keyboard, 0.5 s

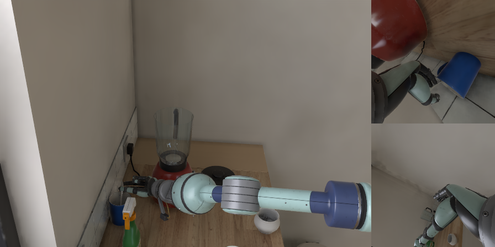R 828 478 1017, -97 -8 -24, -25 8 97, 96, tips 15 -12 123, 21 106 124, 4 106 125, -13 107 122. L -192 843 1062, -100 3 8, -9 -43 -90, 26, tips 15 -27 124, 24 -67 125, 7 -67 125, -10 -40 66. Camera 1876, 1 48 88, 100 -3 0

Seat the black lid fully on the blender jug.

L> d25 r24 s8 k1
